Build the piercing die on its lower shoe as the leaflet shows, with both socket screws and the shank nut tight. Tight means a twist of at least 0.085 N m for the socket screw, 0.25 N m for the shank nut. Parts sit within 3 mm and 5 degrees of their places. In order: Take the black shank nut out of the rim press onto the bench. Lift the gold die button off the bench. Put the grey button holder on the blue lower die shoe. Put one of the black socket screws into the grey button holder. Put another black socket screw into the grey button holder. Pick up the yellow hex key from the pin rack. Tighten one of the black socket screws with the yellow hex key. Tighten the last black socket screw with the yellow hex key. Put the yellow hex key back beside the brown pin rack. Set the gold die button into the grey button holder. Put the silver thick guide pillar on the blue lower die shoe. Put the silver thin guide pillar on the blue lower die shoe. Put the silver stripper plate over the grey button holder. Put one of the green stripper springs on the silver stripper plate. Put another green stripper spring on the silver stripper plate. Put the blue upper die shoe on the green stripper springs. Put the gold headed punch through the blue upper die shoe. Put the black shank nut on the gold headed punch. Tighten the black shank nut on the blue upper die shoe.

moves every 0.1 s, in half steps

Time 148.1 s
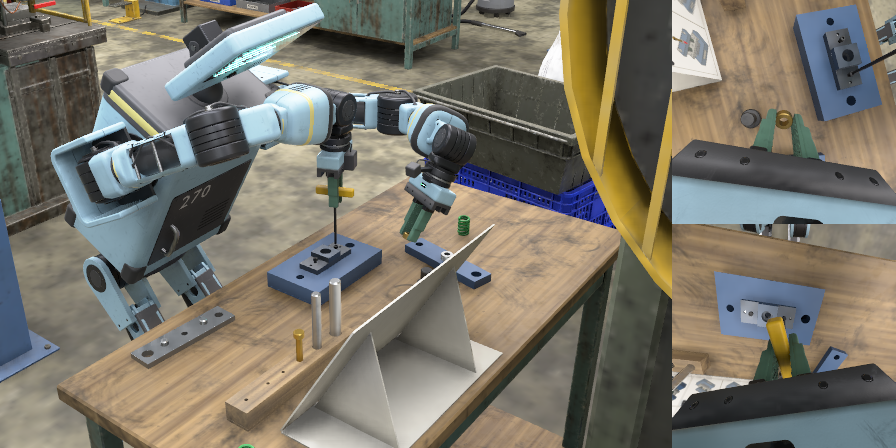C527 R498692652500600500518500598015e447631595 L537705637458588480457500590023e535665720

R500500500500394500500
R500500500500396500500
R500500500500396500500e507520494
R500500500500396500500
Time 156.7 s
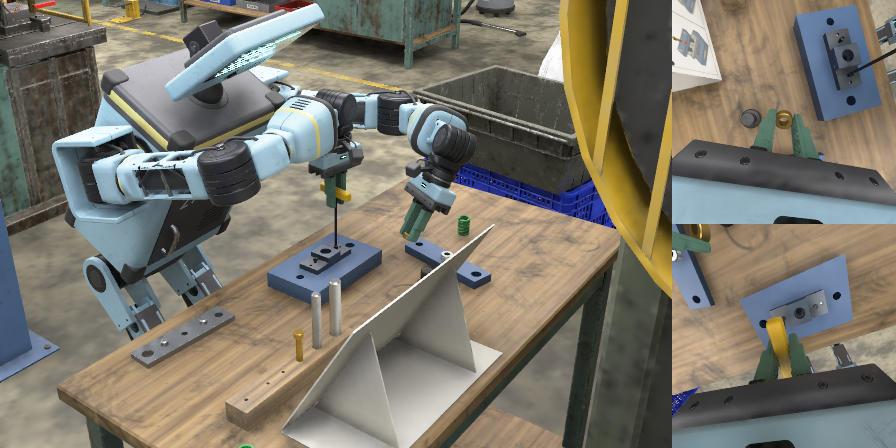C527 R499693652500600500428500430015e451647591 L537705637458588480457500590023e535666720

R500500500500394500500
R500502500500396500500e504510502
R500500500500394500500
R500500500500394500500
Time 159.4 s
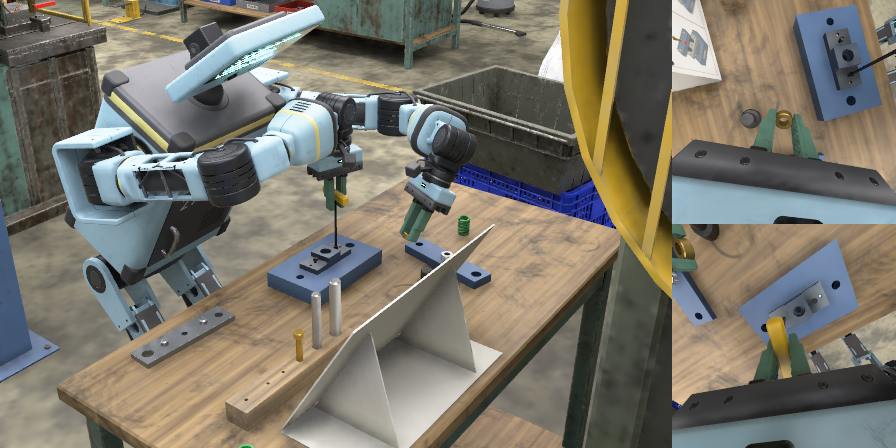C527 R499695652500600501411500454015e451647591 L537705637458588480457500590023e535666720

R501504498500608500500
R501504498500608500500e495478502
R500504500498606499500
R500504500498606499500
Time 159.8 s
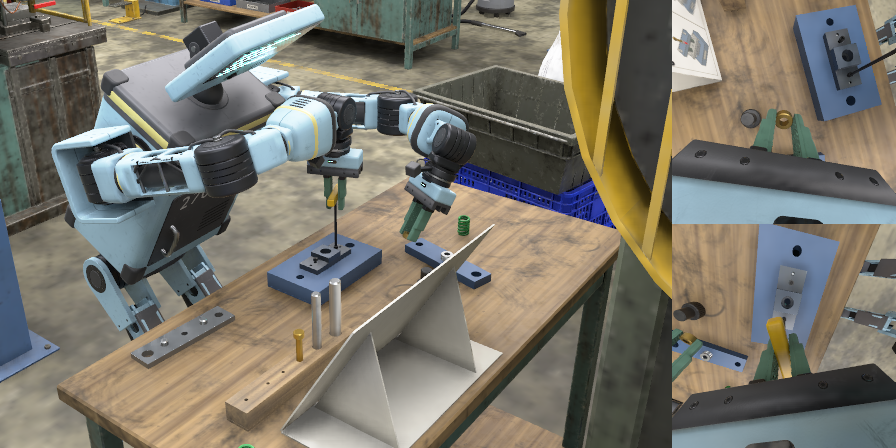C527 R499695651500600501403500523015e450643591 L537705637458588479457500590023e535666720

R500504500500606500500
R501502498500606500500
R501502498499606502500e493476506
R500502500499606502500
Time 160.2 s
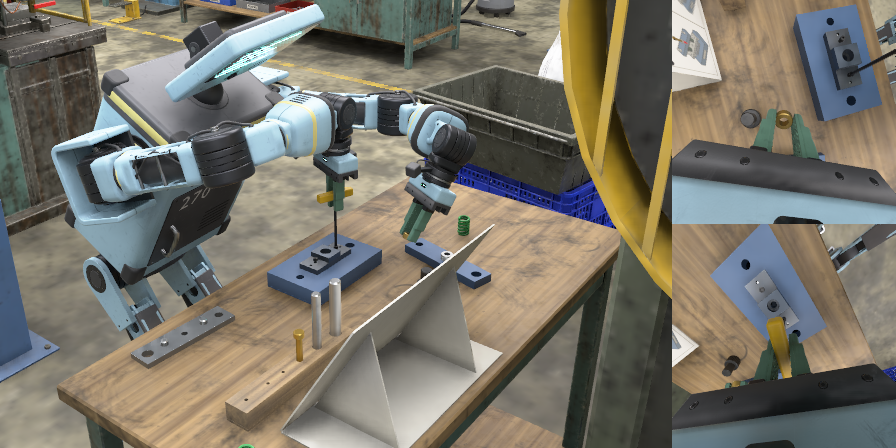C527 R498695651500600500459500591015e449639592 L537705637458588480457500590023e535666720

R500502500498604499500
R498502499498606499500
R500502500500606500500
R500502500500606500500e493470512
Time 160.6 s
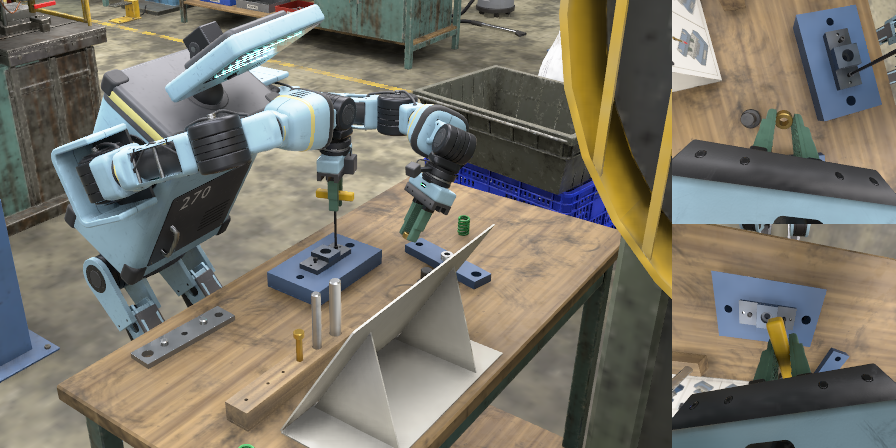C527 R498695652500600500537500593015e447634594 L537705637458588480457500590023e535666720

R500502500500606500500
R500502500500604500500
R500502500499602502500
R500502500499582502500
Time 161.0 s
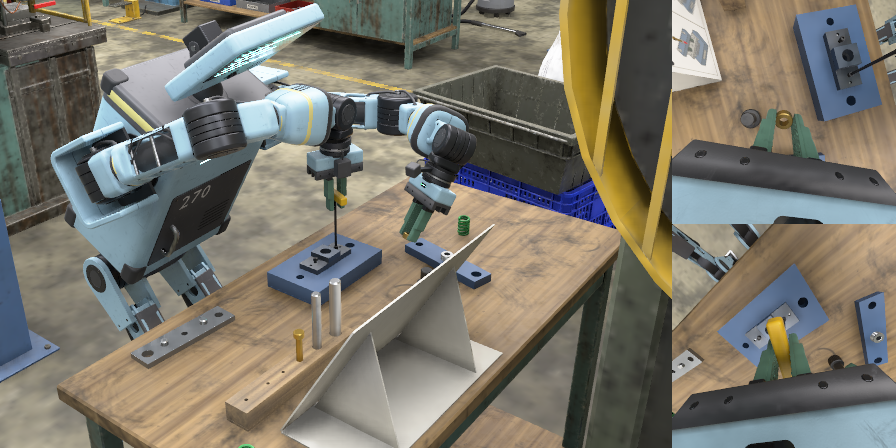C527 R498695652500600500588500547015e446627597 L537705637458588480457500590023e535666720

R500502500500560500500
R498498499500532500500
R500494500
R500490500
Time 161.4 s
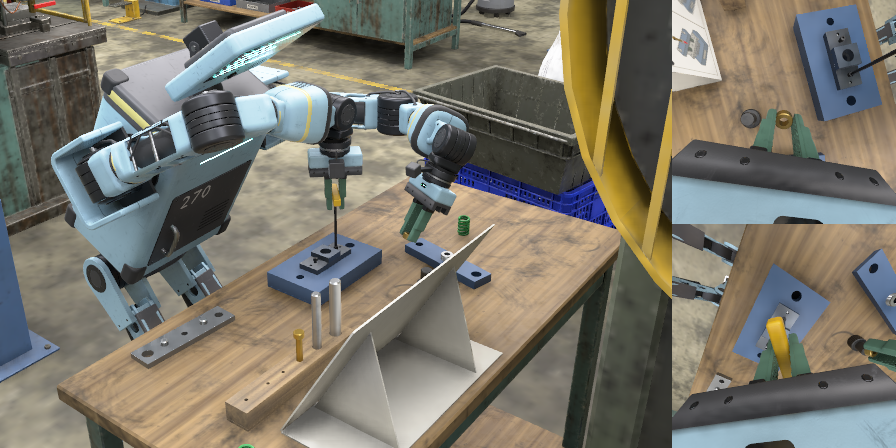C527 R498695652500600500599500511015e445625598 L537705637458588480457500590023e535666720

R500490500500496500500
R500494500500474500500
R500498500500446500500e503508497
R500500500500420500500
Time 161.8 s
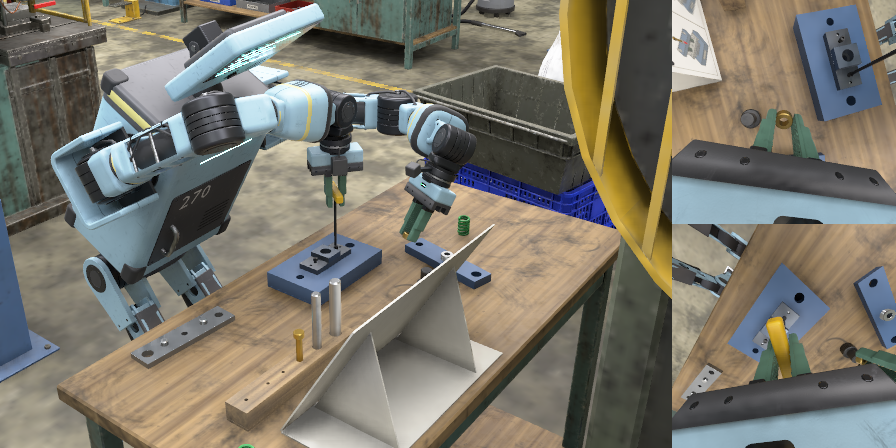C527 R498693652500600500597500525015e445626597 L537705637458588480457500590023e535666720

R500500500500402500500
R500500500500396500500
R500500500500396500500
R500500500500394500500
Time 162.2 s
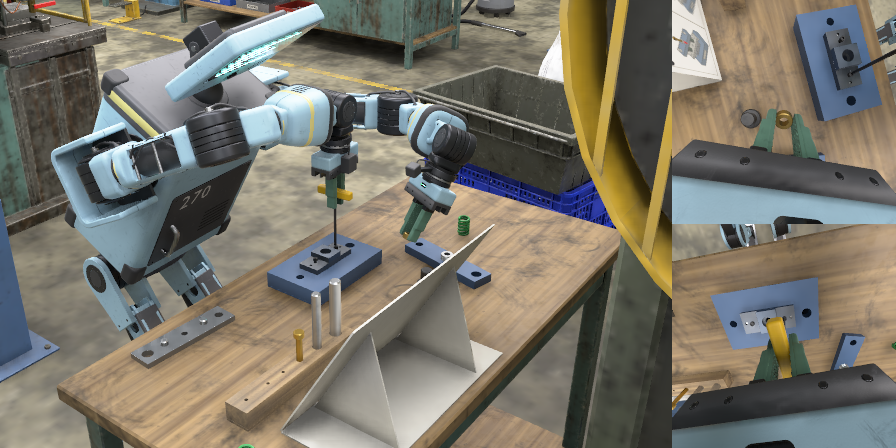C527 R498693652500600500546500589015e447632594 L537705637458588480457500590023e535666720

R500498500500394500500
R500500500500396500500e505520493
R500500500500396500500
R500500500500396500500
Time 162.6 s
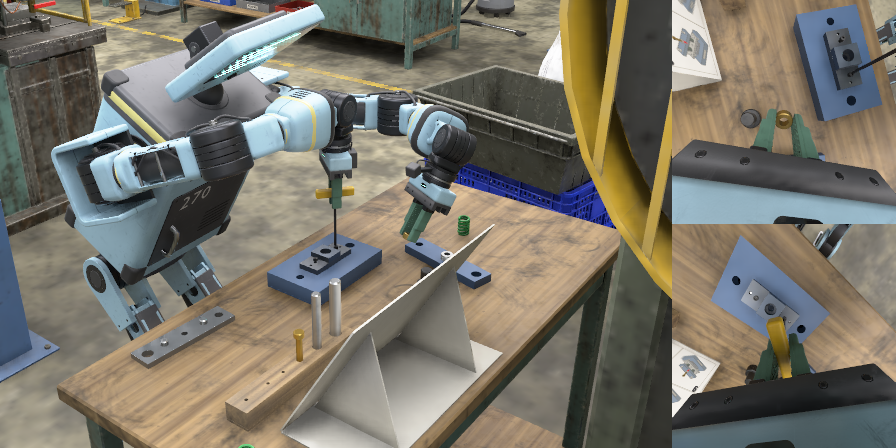C527 R498693651500600500468500595015e449638593 L537705637458588480457500590023e535666720

R500500500500396500500
R500500500500394500500
R500500500500394500500e504516495
R500500500502394501500
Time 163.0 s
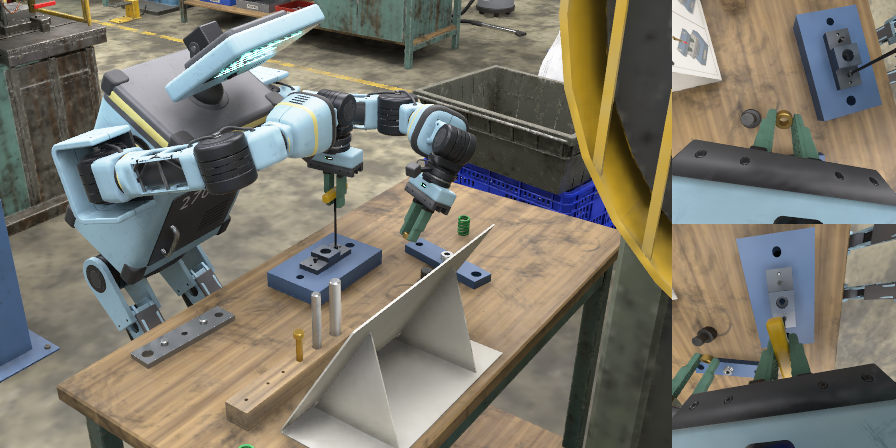C527 R498693651500600500409500542015e450642592 L537705637458588480457500590023e535665721

R500500500500394500500
R500502500500394500500
R500498500500394500500
R499500502500396500500
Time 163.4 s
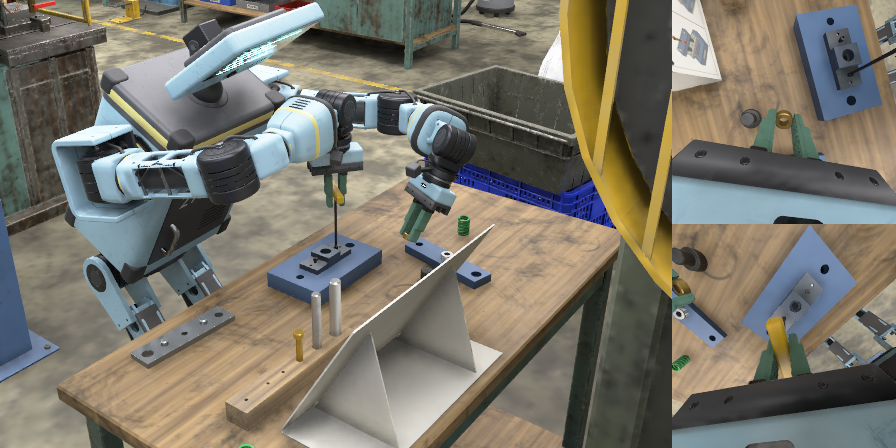C527 R499693651500600500407500464015e451647591 L537705637458588480457500590023e535665720

R499500502500396500500
R500500500500394500500e504510502
R501500498500394500500
R500500500500394500500
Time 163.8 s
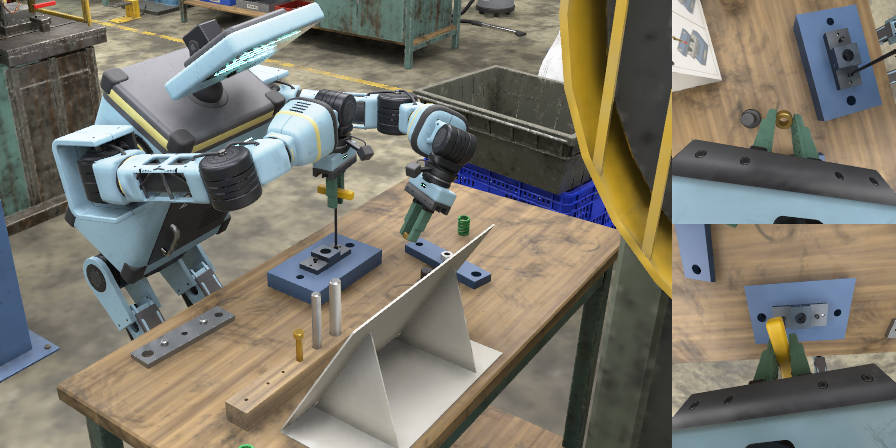C527 R499693652500600501462501408015e452650591 L537705637458588480457500590023e535665720

R500500500500396500500
R500500500498394499500
R500500500498398499500
R500500500500418500500
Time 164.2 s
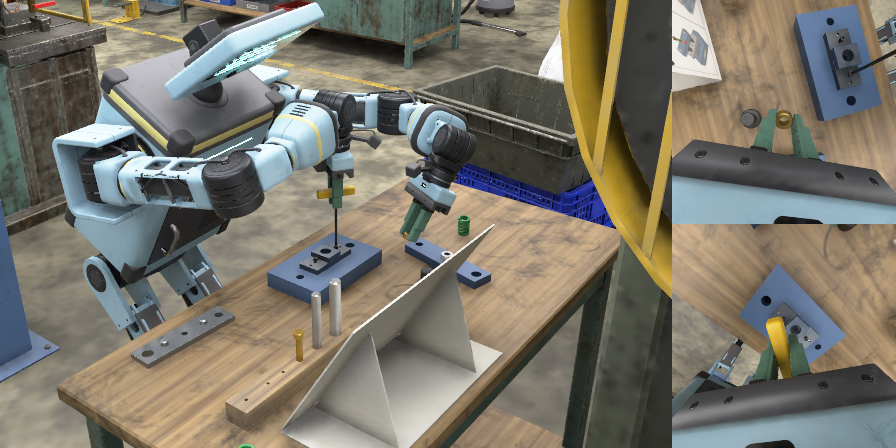C527 R499693652500600500531500405015e453653591 L537705637458588480457500590023e535665720

R500500500500442500500
R500504500500468500500
R499506502
R500508500500498500500
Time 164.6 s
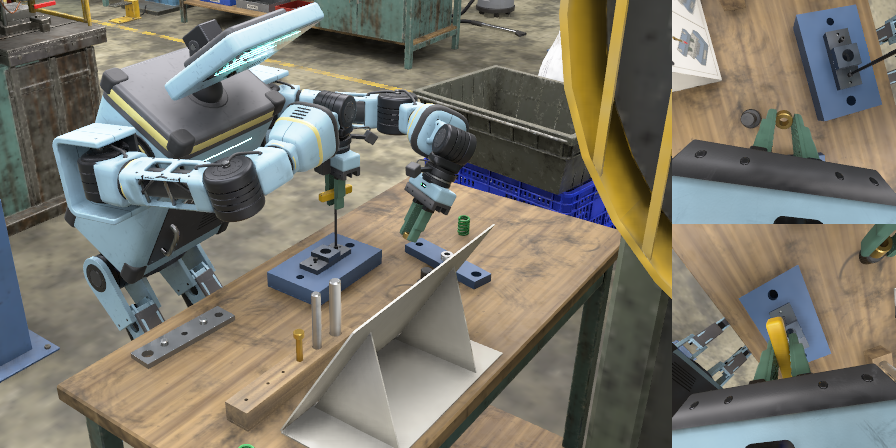C527 R498694652500600500563500423015e453655591 L537705637458588480457500590023e535665720

R500508500
R500506500
R500504500
hold
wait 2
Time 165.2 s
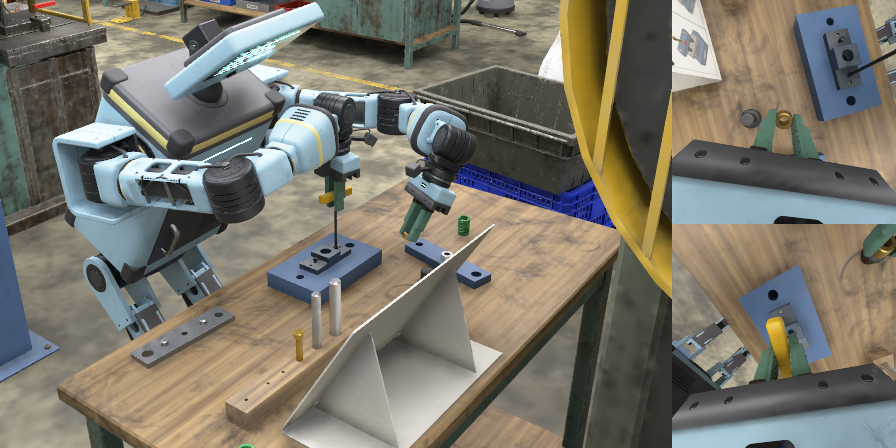C527 R498695652500600500564500423015e453655591 L537705637458588480457500590023e535665720

R500504500500528500500
R500504500500558500500e498490499
R500504500500580500500
R500504500500596500500
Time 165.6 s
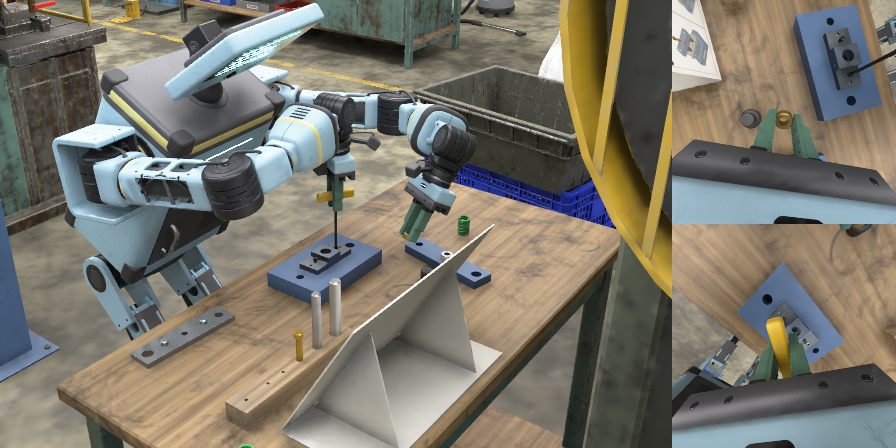C527 R499695652500600500531500405015e453654591 L537705637458588480457500590023e535666720

R501504498500604500500
R501502498500608500500
R501502498500608500500
R501504498500608500500e496482500
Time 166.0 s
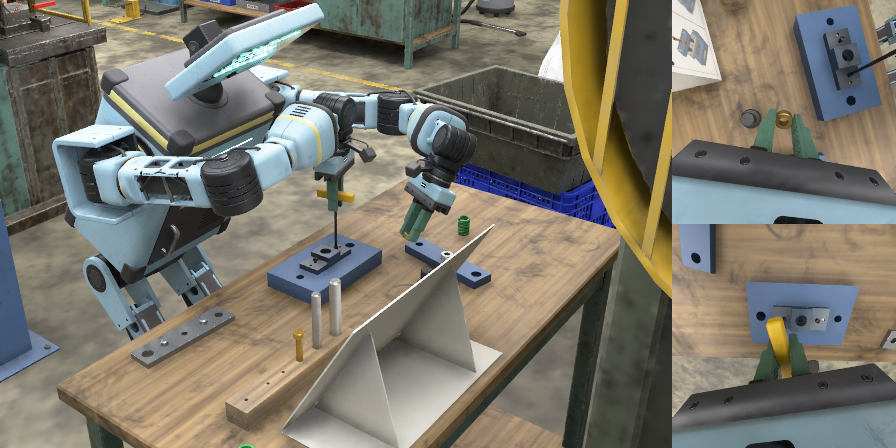C527 R499695652500600501453500412015e452652591 L537705637458588480457500590023e535665720

R501504498500606500500
R500504500498606499500
R500502500498604499500
R501502498500606500500
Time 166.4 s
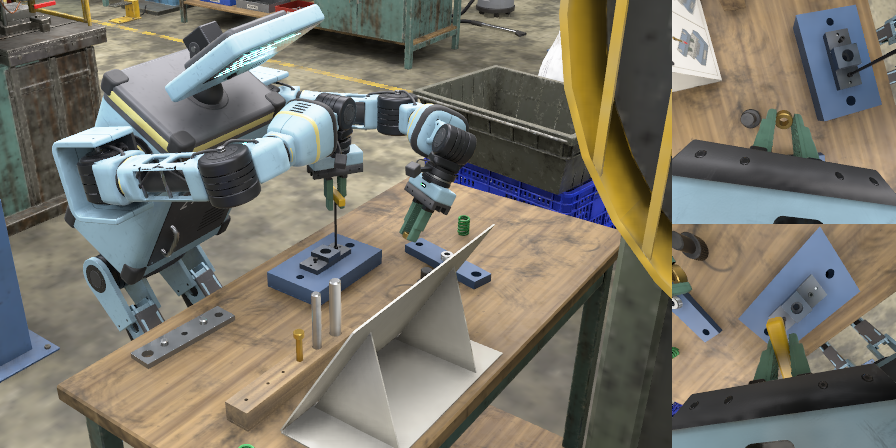C527 R499695652500600500404500473015e451648591 L537705637458588480457500590023e535666720

R501502498500606500500
R501502498500604500500e495478502
R500502500498606499500
R500502500497606501500
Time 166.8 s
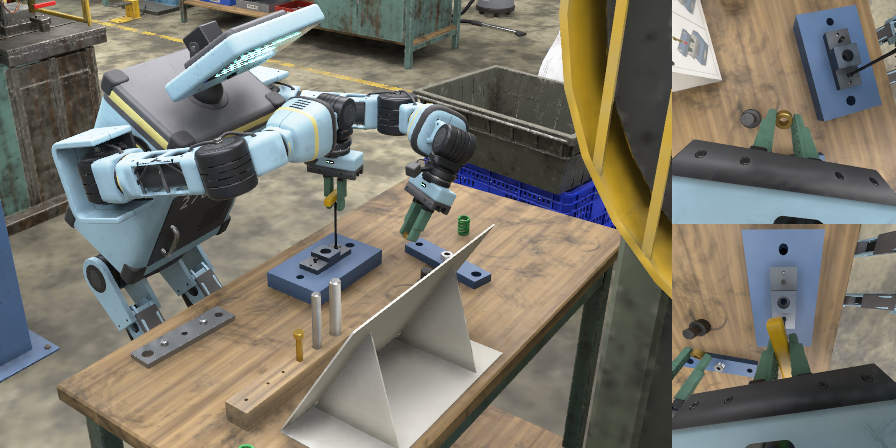C527 R498695651501600501414500551015e450644591 L537705637458588480457500590023e535666720

R500502500497606501500
R501502498500606500500
R498502499500606500500
R498502499500606500500e493472506
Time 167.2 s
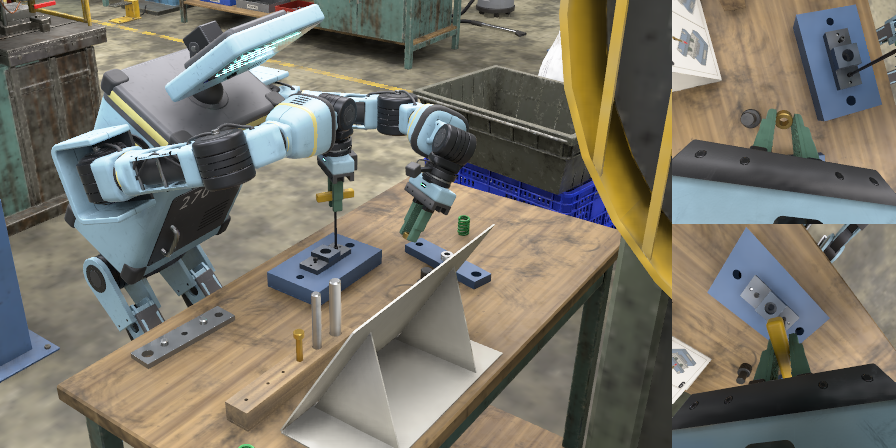C527 R498695651500600501478500597015e449640592 L537705637458588480457500590023e535666720

R500502500497606501500
R500502500499604502500
R500502500499604502500
R498502499500606500500
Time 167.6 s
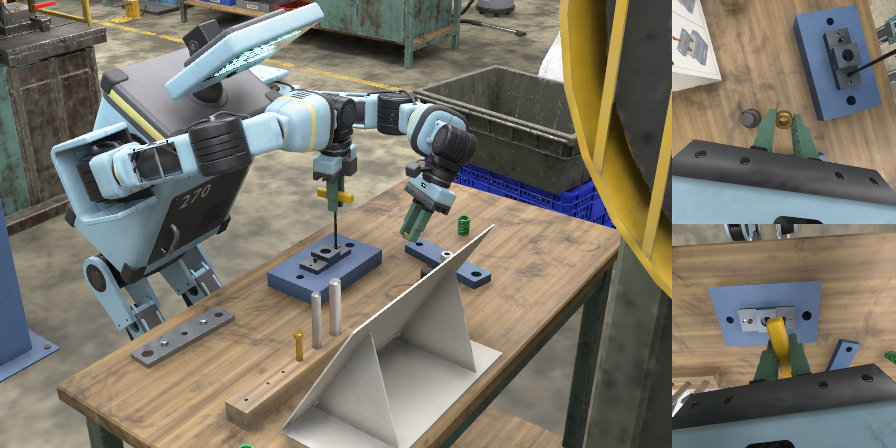C527 R498695652500600500555500584015e448634593 L537705637458588480457500590023e535665720

R498502499500606500500
R500502500499602502500e491470516
R500502500499584502500
R500502500497560501500
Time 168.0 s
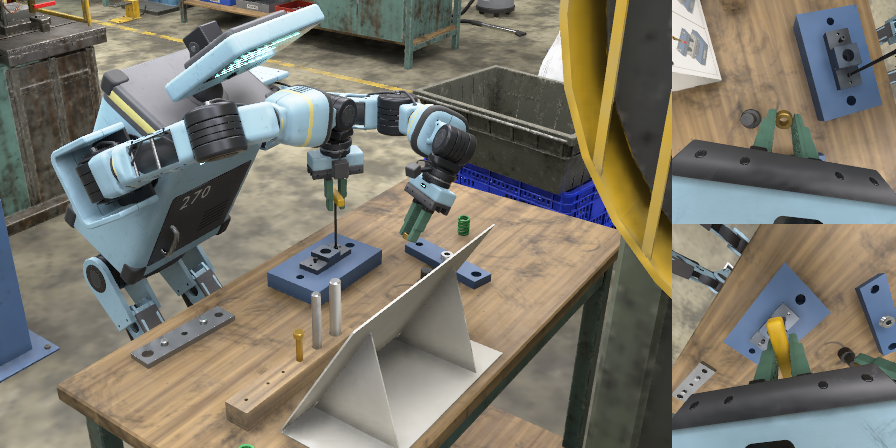C527 R498695652500600500597500525015e446629596 L537705637458588480457500590023e535666720

R500498500498530499500
R498494499500510500500
R500490500
R500488500500494500500
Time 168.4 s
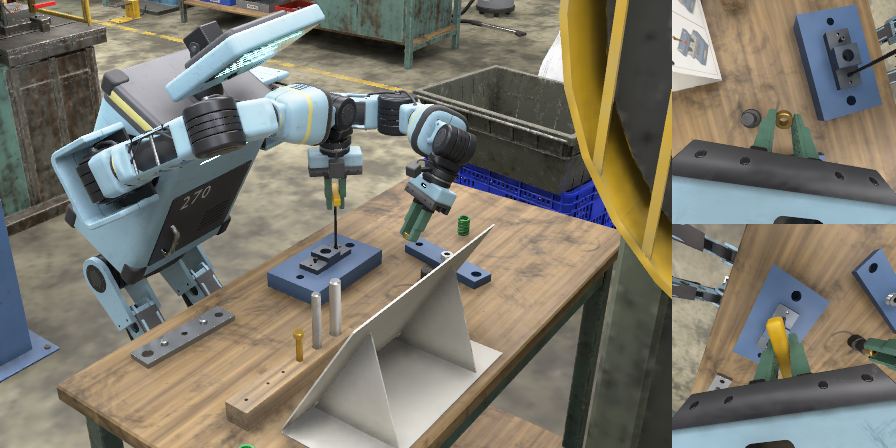C527 R498694652500600500599500510015e445627596 L537705637458588480457500590023e535666720

R499492502500472500500
R500498500500446500500
R501500498500420500500
R500500500500404500500
